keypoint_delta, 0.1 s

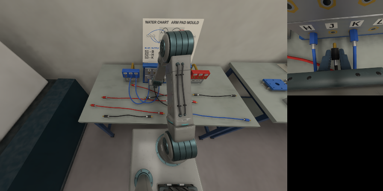R 101 682 608, 1 82 57, 100 0 -2, 19. Base. Head 0 55. Camera 1539, 0 82 57, 100 0 0

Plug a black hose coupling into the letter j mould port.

R499498505519500499481500499 B500500500 E500500
